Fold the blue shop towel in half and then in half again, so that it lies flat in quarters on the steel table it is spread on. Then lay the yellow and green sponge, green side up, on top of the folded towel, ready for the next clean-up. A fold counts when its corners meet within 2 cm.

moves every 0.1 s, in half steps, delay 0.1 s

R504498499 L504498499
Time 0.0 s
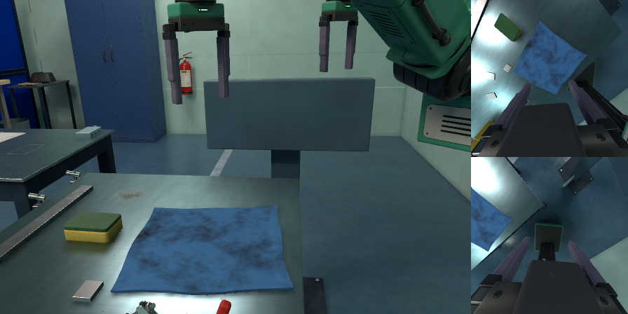C518 R561521466500600500581500559080e631474480 L486525398500600500581500559080e530477339

Re494510505
Re490522512
R502500501e487530515
Re485532514
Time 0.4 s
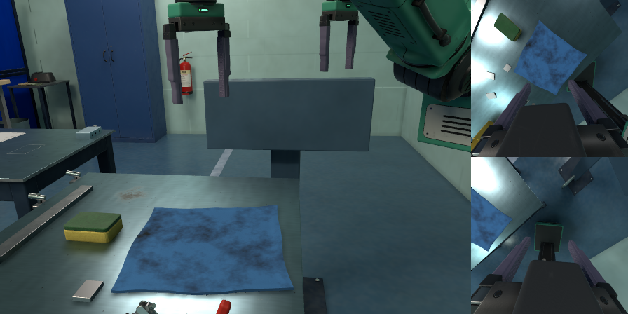C518 R561521465500600500581500559080e629477482 L486525398500600500581500559080e530477339

R494502484503494503460e482524505 L496500499503494503460
R477504458510482509460 L484502497510484509460
R458512429516468515482 L471512493516474515482
R445524404521458521500 L461524492521466521500
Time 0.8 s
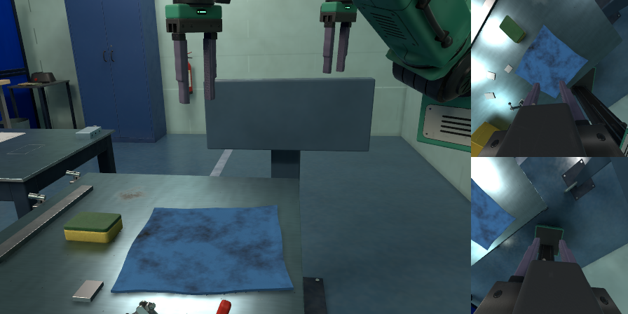C518 R555522457493600506572500569040e624480480 L482526398494600506574500568040e531479336

R439538396522454525500 L458534494522462523500
R440550401519454527500 L457544496520462525500
R443560406515456527500 L458552500517464528500
R443566410510458528500 L460560501515464527500
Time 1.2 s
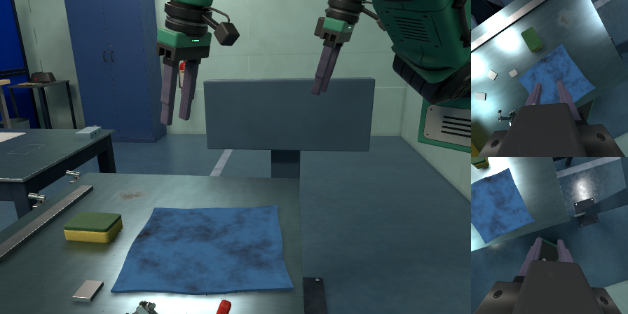C518 R541533435472595515545499589032e613480473 L472536397473595516552500586032e537479330

R447572411508458528500 L463566499513466527500
R447578411506460529500 L464570495511468526500
R448582414504462528500 L466574496508468528500
R451586419502462528500 L467578499508470528500
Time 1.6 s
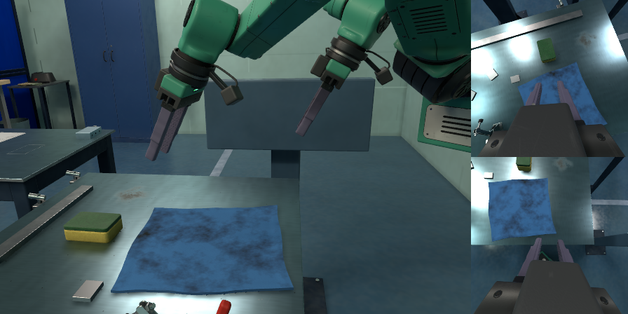C518 R529550416450586509517500599032e604486466 L463552397451586513528501596032e537477332

R454590422501462525500 L469582499507472525500
R456592424499464525500e460562467 L469584499505472525500
R461584434499468523500e469576478 L473578500503474524500
R470568447499474518500e482582490 L479562500503480520500
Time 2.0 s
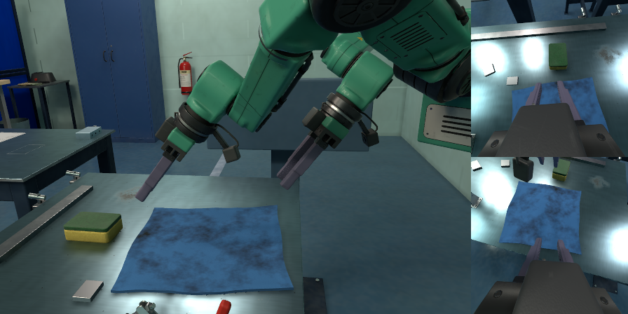C518 R519570400435576494491499600032e595499460 L456570397435576505507500600032e525490335

R484544468498484514500e489564495 L488538498500488513500
R498518487e498532499 L498514499
Re500510500
hold
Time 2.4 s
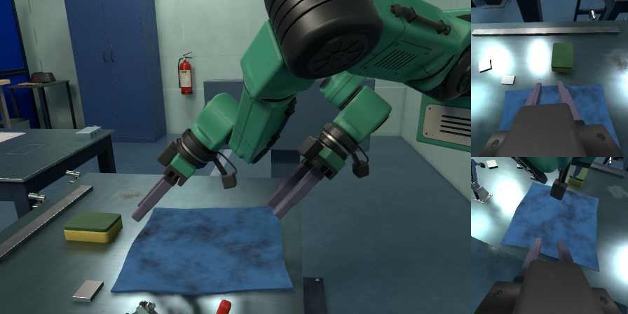C518 R516576396431572489483500599032e594507459 L455576397431572501502500600032e522496337

hold
hold
hold
L504498499
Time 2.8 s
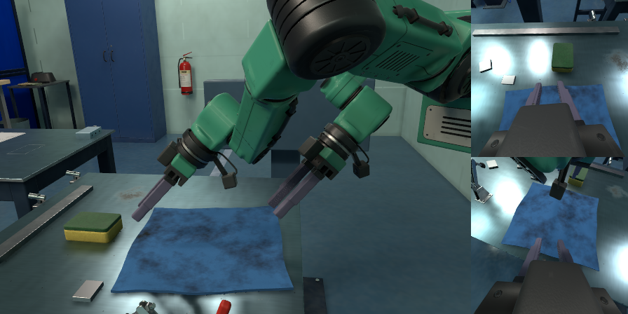C518 R516576396431572489484500599032e594507459 L454576397431572501502500600032e522496337

hold
hold
hold
hold
R500526500e501534502 L500526500499498502500
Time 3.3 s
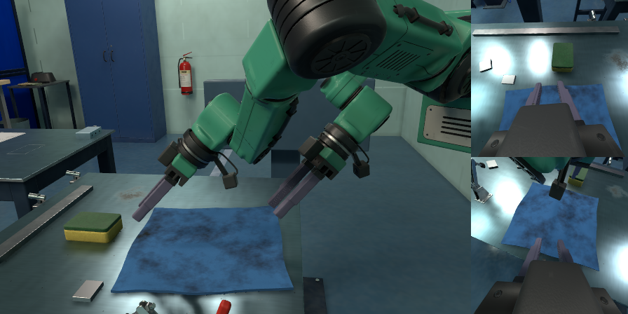C518 R516576396431572489484500599032e594507459 L455576397431572501502500600032e522496336

R499554502498500499500e503562503 L499552502
R499560502e506566500 L499560502
R502552501e507558496 L499552502
R504538499e507544496 L504538499
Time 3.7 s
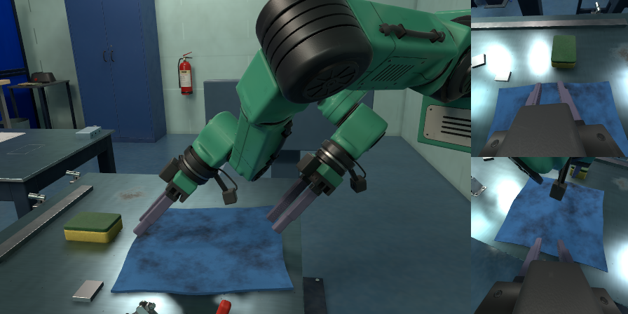C518 R515586396432572488484501599032e595521459 L454586397431572500501501600032e519505339

R504524499e505528497 L506522500
R504510501e502514499 L504510499
hold
hold
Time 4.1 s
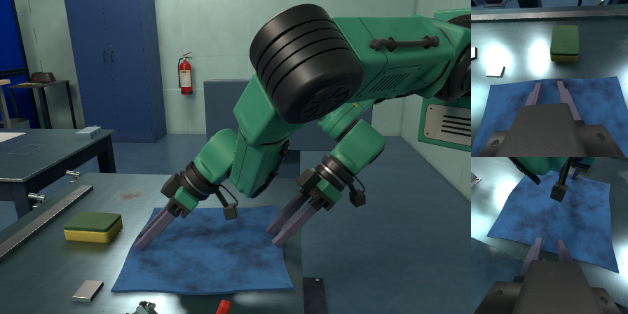C518 R516590396431572488484501599032e596524459 L454591397430571501501500600032e519507339

R500506500501500498490 L500502500500500500490
R502504501501500498490 L501502498500500500490
R502504501501500498490 L501502498500500500490
R501504502501500498490 L501502498501500498490
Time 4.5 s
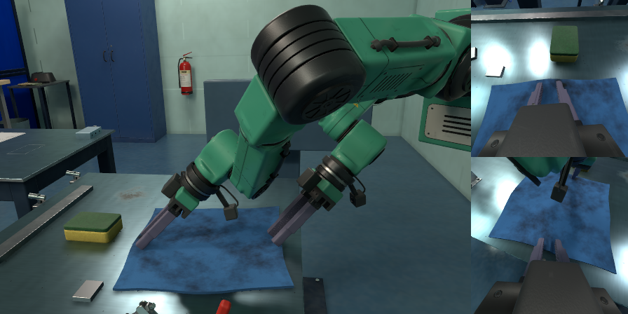C518 R516590396431572488483500599023e596524459 L454591397430571501501500600022e519507339

R501504502501500498490 L501502498501500498490
R502504501501500498493 L501502498500500500494
R502504501501500498494 L501502498500500500494
R502504501500500500494
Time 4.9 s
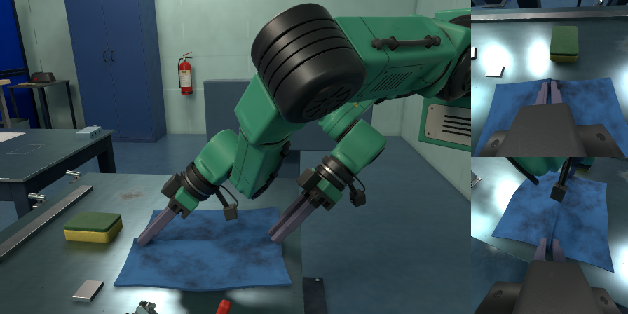C518 R516590396431572488483500599013e596524459 L454591397430571501502500600006e519507339

R502504501500500500494
hold
L501502498498500499490
hold
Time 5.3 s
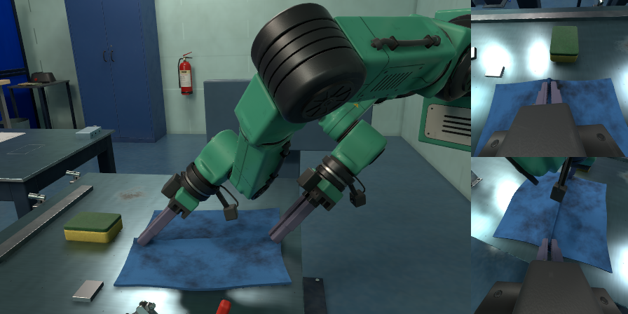C518 R516590396431571488483500599005e596524459 L454591397430571501502500600003e519507339

R502504501501500498490
hold
R502502501 L501500498
R502482501 L502480499
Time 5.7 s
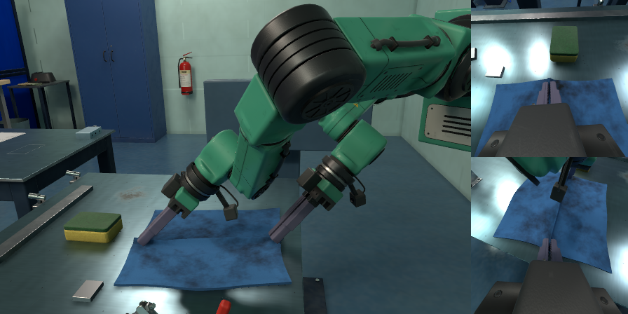C518 R516590396431571488483500599004e596524459 L454590397430571501502500600003e519507339

R501458502 L502456501
R500430506 L502428507
R503412509500502500500 L504410514
R506406516 L504406520500502500500
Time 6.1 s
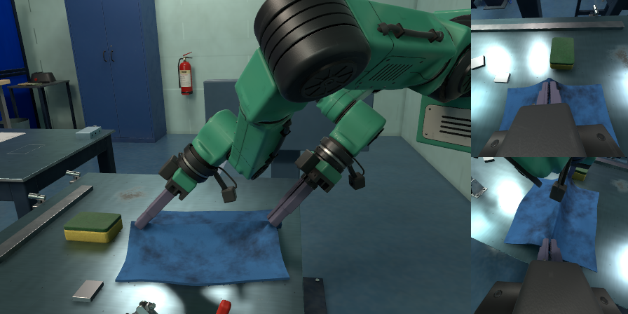C518 R515577397432572488484501599004e596517462 L454577399430571501502500600003e521499337

R503410524500504500500e508466521 L502408528500504500500
R501416532500504500500e512472522 L500414542500504500500
R499426539500506500500 L502424551500504500500
R499446539 L502444551500504500500
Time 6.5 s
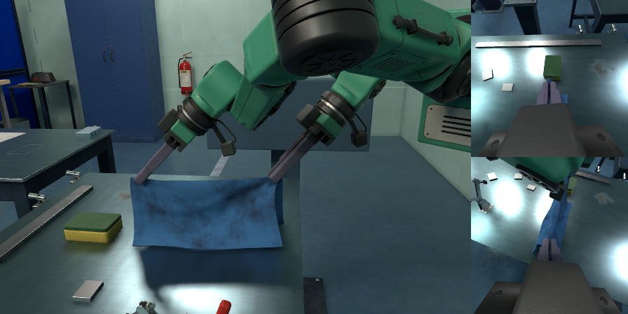C518 R516560403431572490486501599004e598512467 L454560406430572503505500600003e522496337

R501466532502504501500 L501466540499504502500
R501482517 L502482521
hold
hold
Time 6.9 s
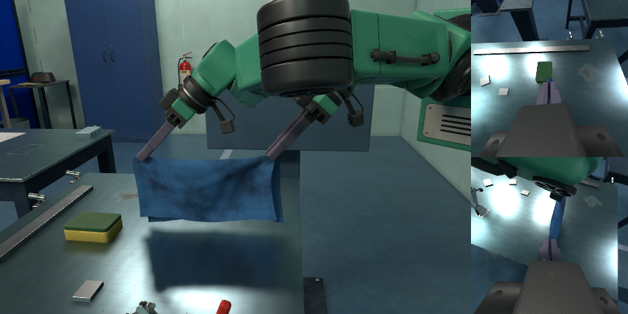C518 R515554408431572492488500599004e601508470 L454554413430571505507500600003e519503339

hold
hold
hold
R504498501
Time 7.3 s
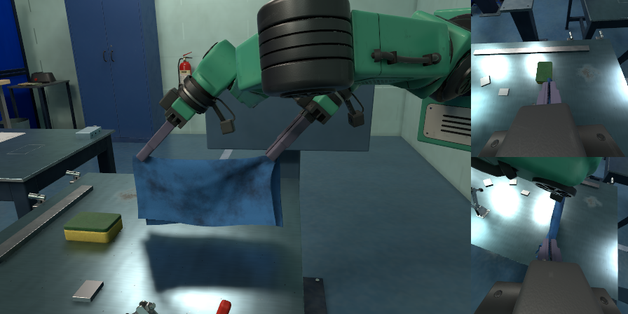C518 R515554408431572492489500599004e601508470 L454554413430571505507500600003e519503339

R506498500
L504498499
hold
hold
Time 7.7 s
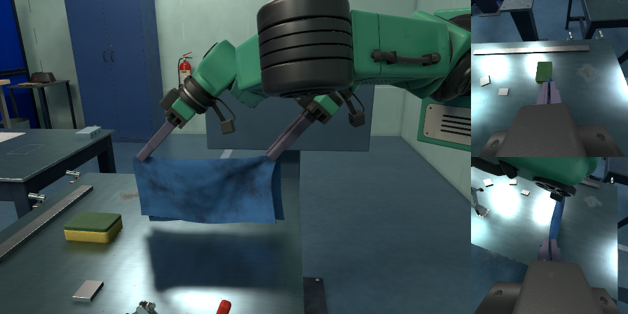C518 R516554408431572492488500599004e601508470 L454554413430571505507500600003e519503339

hold
hold
hold
hold
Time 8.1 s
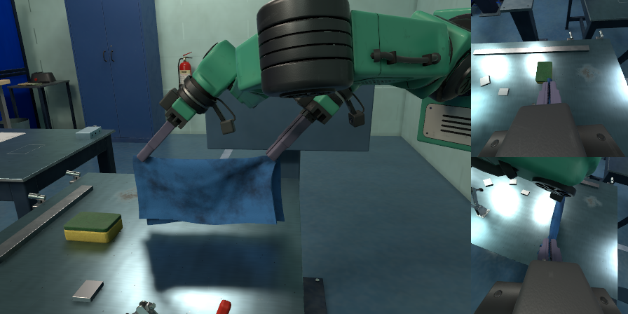C518 R516554408431572492489500599004e601508470 L454554413430571505507500600003e519503339

hold
hold
hold
hold
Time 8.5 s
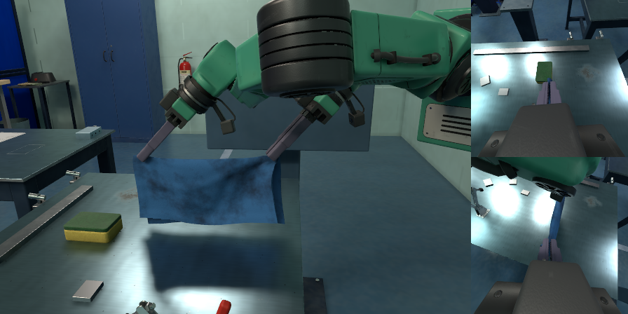C518 R516554408431572492488500599004e601508470 L454554413430571505507500600003e519503339

hold
hold
hold
hold
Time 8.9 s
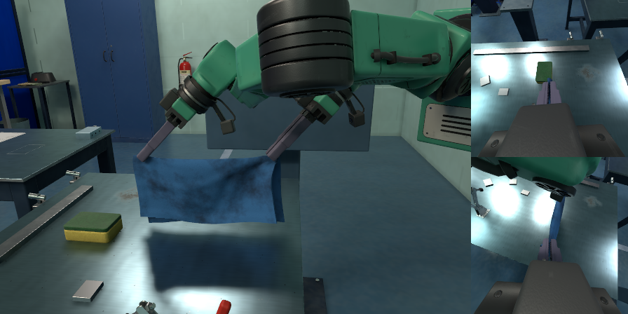C518 R516554408431572492488500599004e601508470 L454554413430571505507500600003e519503339

hold
hold
hold
hold
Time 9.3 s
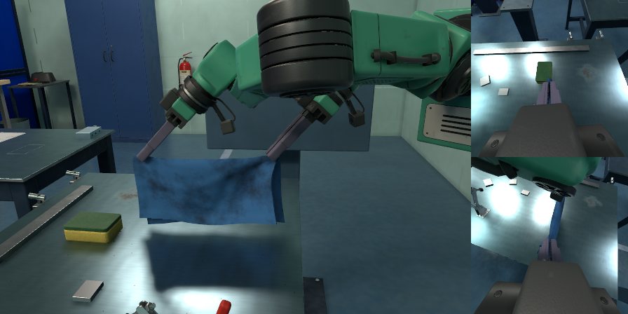C518 R516554408431572492488500599004e601508470 L454554413430571505507500600003e519503339

hold
hold
hold
hold
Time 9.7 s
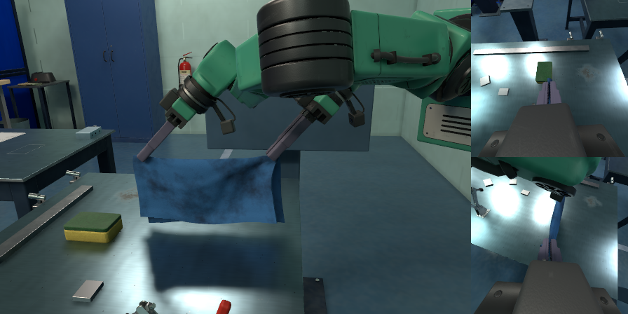C518 R516554408431572492488500599004e601508470 L454554413430571505507500600003e519503339

hold
hold
hold
hold
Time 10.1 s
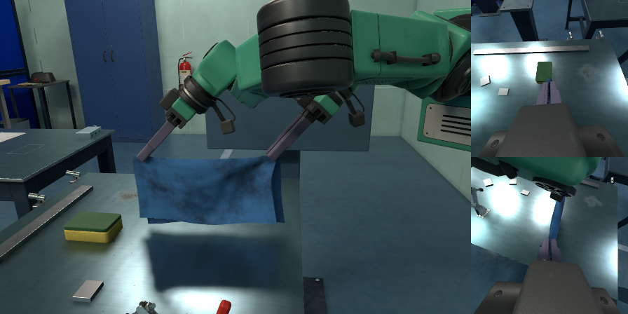C518 R516554408431572492488500599004e601508470 L454554413430571505507500600003e519503339

hold
hold
R506512529 L504512530
R507528561 L505528560
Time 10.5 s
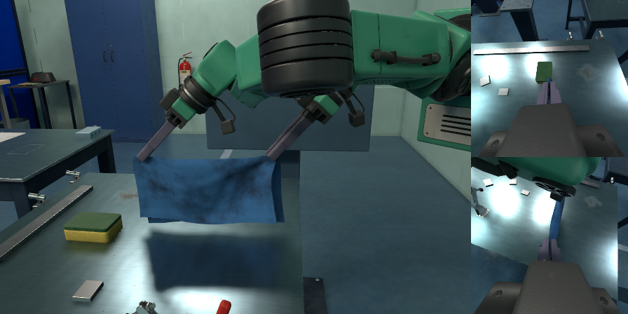C518 R516555410431572492489500599004e602508472 L454555415430572505507500600003e517508341

R507542581 L506540579
R509548590 L507546590
R511552591 L509550590
R510558586 L511554589
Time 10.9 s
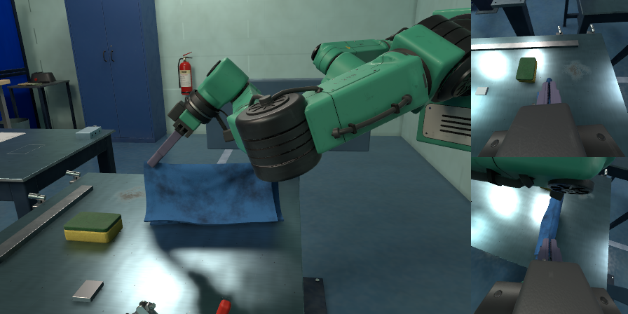C518 R517566430431572492488500599004e612513482 L455566434431572504506501600003e515534360

R509562582 L510558584e509544582
R508562578 L508560579
R509558569 L505558568
R508554557 L506554558
